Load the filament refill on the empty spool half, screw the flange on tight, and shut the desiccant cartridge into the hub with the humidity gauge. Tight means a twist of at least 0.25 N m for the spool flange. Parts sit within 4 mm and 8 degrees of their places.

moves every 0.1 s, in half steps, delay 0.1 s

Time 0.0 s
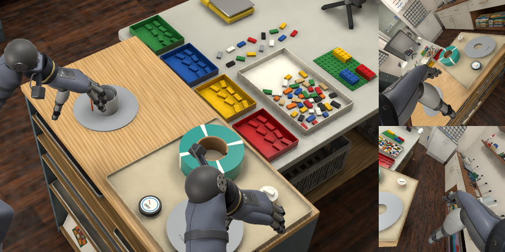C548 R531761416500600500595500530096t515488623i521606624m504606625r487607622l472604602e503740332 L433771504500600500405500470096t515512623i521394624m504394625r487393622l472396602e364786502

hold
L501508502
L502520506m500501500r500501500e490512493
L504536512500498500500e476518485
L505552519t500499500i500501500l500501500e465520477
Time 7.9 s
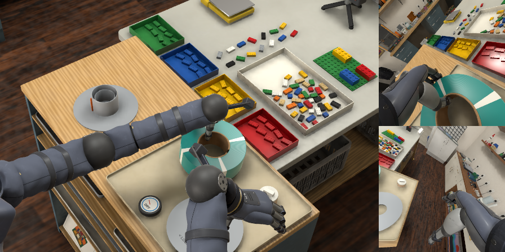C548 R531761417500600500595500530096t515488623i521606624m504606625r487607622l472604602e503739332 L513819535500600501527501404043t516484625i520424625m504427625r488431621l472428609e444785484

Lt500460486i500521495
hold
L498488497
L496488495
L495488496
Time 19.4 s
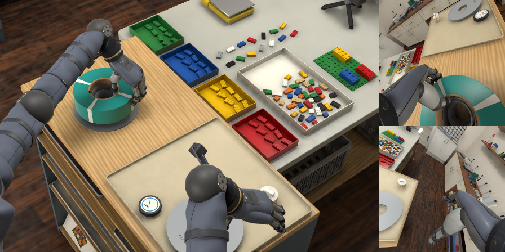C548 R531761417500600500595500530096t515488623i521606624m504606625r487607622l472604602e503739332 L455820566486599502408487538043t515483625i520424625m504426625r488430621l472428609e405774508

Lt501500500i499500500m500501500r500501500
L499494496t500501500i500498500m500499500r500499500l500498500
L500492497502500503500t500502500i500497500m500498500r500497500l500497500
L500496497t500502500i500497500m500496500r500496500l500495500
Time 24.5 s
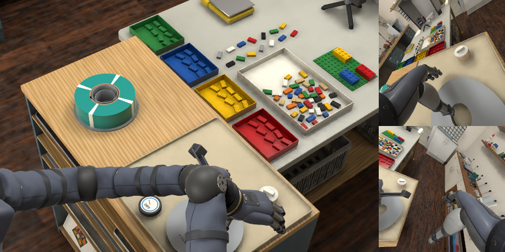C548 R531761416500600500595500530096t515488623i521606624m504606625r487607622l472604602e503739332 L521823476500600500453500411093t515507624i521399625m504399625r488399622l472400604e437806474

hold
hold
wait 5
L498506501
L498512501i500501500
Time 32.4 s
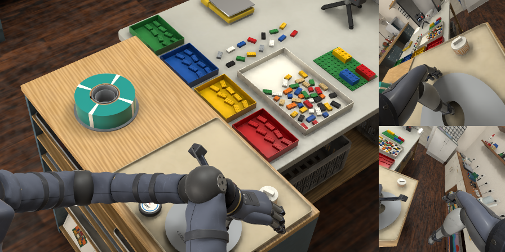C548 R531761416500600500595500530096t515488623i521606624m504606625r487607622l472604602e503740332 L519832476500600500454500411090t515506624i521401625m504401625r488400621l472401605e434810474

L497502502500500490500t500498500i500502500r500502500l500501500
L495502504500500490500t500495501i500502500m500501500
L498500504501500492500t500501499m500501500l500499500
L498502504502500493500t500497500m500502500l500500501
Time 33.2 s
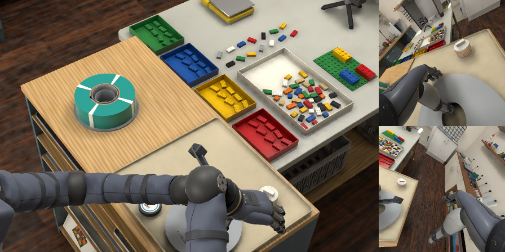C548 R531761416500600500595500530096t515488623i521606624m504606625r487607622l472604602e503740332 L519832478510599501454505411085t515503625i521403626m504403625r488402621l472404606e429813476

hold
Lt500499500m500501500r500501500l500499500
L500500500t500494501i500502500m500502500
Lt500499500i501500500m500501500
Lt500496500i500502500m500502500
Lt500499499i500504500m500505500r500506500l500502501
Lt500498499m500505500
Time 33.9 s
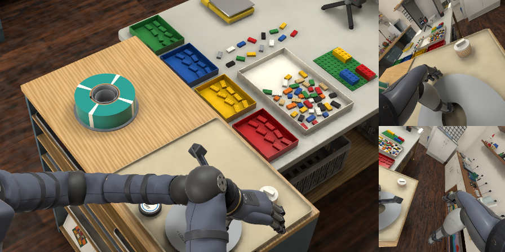C548 R531761416500600500595500530096t515488623i521606624m504606625r487607622l472604602e503740332 L519833478510599501454505411081t515500625i521404626m504404625r488403621l472403606e429813476

Lt500497499i500503499m500505500r500506500l500502501
Lt499495500i500503500m500505500r500506500l500504502
Lt499494500i500504500m500505500r500506500l500504502
Lt500499500i500506500m500505500r500506500l500504501
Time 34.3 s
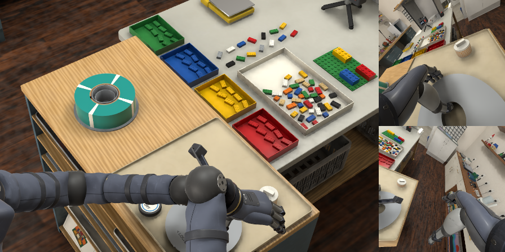C548 R531761416500600500595500530096t515488623i521606624m504606625r487607622l472604602e503740332 L519833478510599501454505411072t515497624i521409625m504411625r488411621l472406608e429813476

Lt500501500i500504500m500501500r500505500l500504501
Lt500496500i500499500r500500501l500504500
Lt500490500i500500501m500501500r500500501l500502499
Lt500486500i500504500m500502500r500501500l499499499
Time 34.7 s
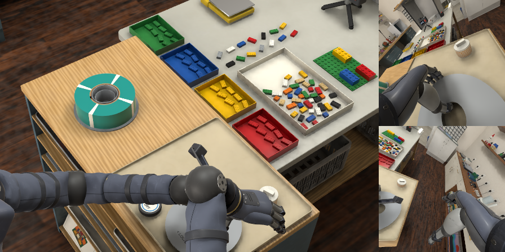C548 R531761416500600500595500530096t515488623i521606624m504606625r487607622l472604602e503740332 L519833478510599501454505411069t515497624i521412625m504413625r488416621l473416610e429813476

Lt500487500i500506500m500504500
Li500507500m500505500l499500499
hold
Lr500503500
Lm500504499
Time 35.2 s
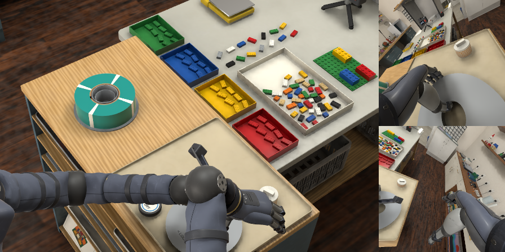C548 R531761416500600500595500530096t515488623i521606624m504606625r487607622l472604602e503740332 L519833478510599501454505411066t515494624i521412626m504413626r487415622l472416609e429813476

hold
L500496500
L499490498
L499482498
L499476498e506490508
L499474498
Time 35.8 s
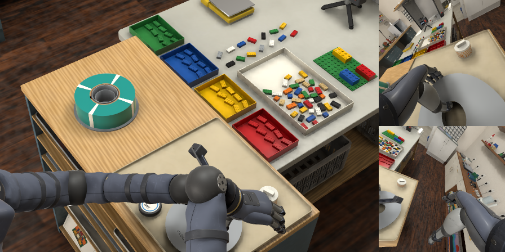C548 R531761416500600500595500530096t515488623i521606624m504606625r487607622l472604602e503740332 L519831478510599501454505411066t515494624i521412626m504414625r487415622l472416609e429812476

L500478500
L500484500
L500490500
hold
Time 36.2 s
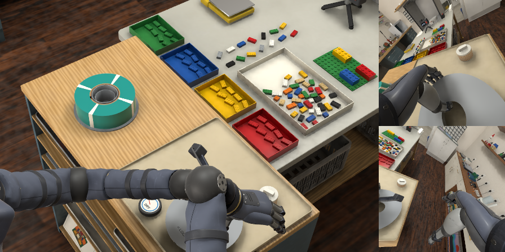C548 R531761416500600500595500530096t515488623i521606624m504606625r487607622l472604602e503740332 L519827478510599501454505411066t515494624i521412626m504414625r487415622l472416609e431810477

hold
hold
L495496504498498501500
L492490509498494501500
L485480517500490500500
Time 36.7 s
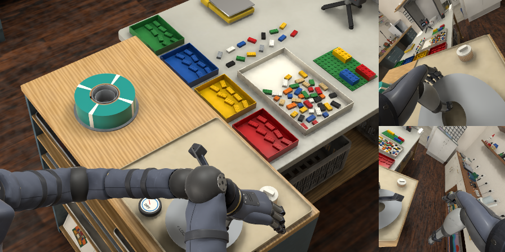C548 R531761416500600500595500530096t515488623i521606624m504606625r487607622l472604602e503740332 L519826478510600501454505411066t515494624i521412626m504414625r487415622l472416609e431810477

L480474523500488500500
L472468532498484501500
L466466538497480502500
L458468547498476501500
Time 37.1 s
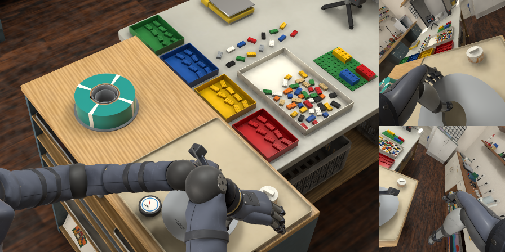C548 R531761416500600500595500530096t515488623i521606624m504606625r487607622l472604602e503740332 L515821483510600501463505407066t515494624i521412626m504414625r487415622l472416609e430809479

L454474555498472501500
L451482558498470501500e476484531
L451488558498470501500e462444569
L447488559501468502500e451408593
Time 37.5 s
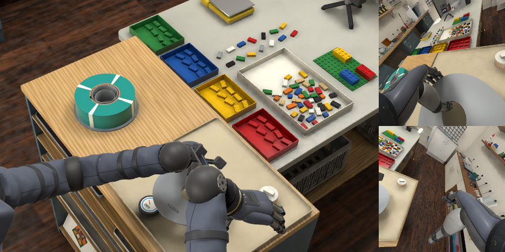C548 R531761416500600500595500530096t515488623i521606624m504606625r487607622l472604602e503740332 L505816494509600502482503402066t515494624i521412626m504414625r487415622l472416609e427806484

L439490565501466502500e446402584
L432492562498464501500e444416565
L428494560497464500500e443428551
L429494559498466501500t499487500e446440539
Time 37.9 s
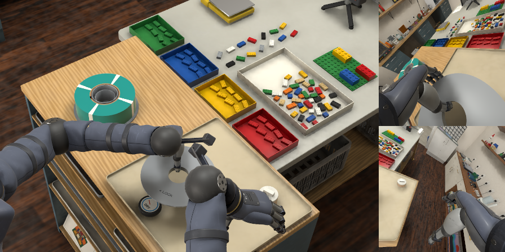C548 R531761416500600500595500530096t515488623i521606624m504606625r487607622l472604602e503740332 L492814507508600504507504400066t515494624i521413626m504414625r487415622l472416609e415788501

L435492560498466501500e452450529
L439492562498464501500e459458522
L439494562500464500500e461462518
L439494559500464500500e460466513
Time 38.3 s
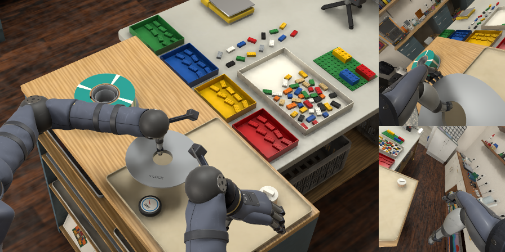C548 R531761416500600500595500530096t515488623i521606624m504606625r487607622l472604602e503740332 L478813520506600506533503405066t515494624i521413626m504414625r487415622l472416609e405777508

L438496557500466500500e463472511
L434496558498466501500
L431498558498464501500e460476508
L434496555500464500500
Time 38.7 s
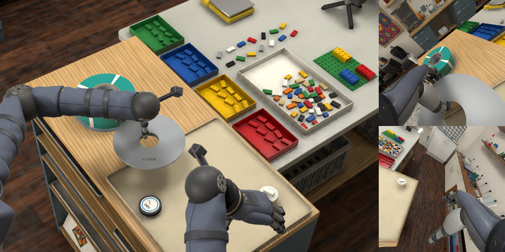C548 R531761416500600500595500530096t515488623i521606624m504606625r487607622l472604602e503740332 L464812533505600507556503417066t515494624i521413626m504413625r487415622l472416609e396771510

L440498553500464500500e472480503
L442500549500466500500
L445498550500466500500e481484502
L445500550501464502500
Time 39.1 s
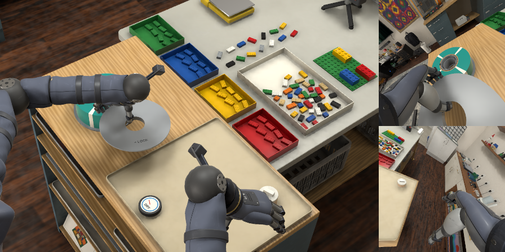C548 R531761416500600500595500530096t515488623i521606624m504606625r487607622l472604602e503740332 L451812545503600508576503435066t515494624i521413626m504413625r487415622l472416609e390766511

L448502550500464500500
L448504550500464500500e493492500
L447504549500464500500
L448502545500466500500
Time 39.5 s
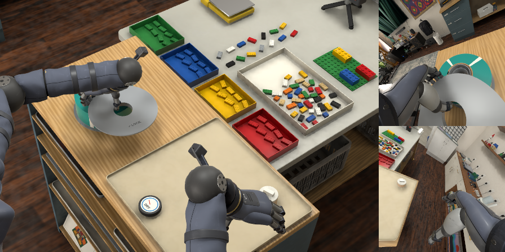C548 R531761416500600500595500530096t515488623i521606624m504606625r487607622l472604602e503740332 L439813556500600508590503457066t515494624i521413626m504413625r487415622l472416609e388765511

L452504542500468500500
L459504539500470500500
L466506534501474502500
L475506529503478500500
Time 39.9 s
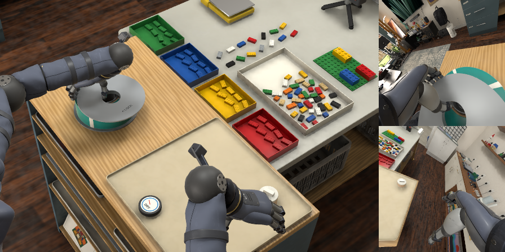C548 R531761416500600500595500530096t515488623i521606624m504606625r487607622l472604602e503740332 L429814565498600508598503481066t515494624i521413626m504413625r487415622l472416609e389765511

L479504526502482499500
L486502518502488499500
L490500513500492500500
hold
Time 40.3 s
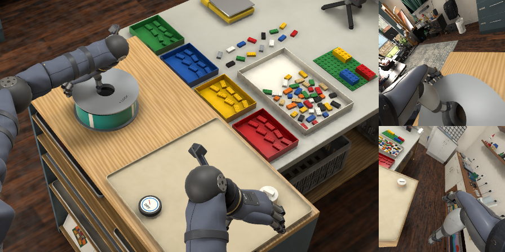C548 R531761416500600500595500530096t515488623i521606624m504606625r487607622l472604602e503740332 L424815571497600508600504494066t515494624i521413626m504413625r487415622l472416609e392765511

L498498501
L499498498502500499500
L499498498
hold
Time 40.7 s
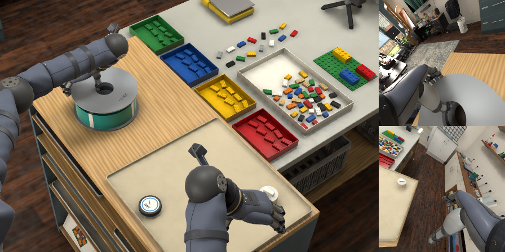C548 R531761416500600500595500530096t515488623i521606624m504606625r487607622l472604602e503740332 L423815572497600508600504496066t515494624i521413626m504413625r487415622l472416609e393766511

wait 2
L500500500
L500504500
L500506500500500497500
L500508500
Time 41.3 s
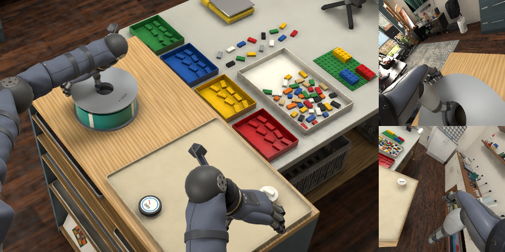C548 R531761416500600500595500530096t515488623i521606624m504606625r487607622l472604602e503740332 L423816572497600508600504496066t515494624i521413626m504413625r487415622l472416609e393766511

L498506501500500497500
L498506501
L498506501
L500504500
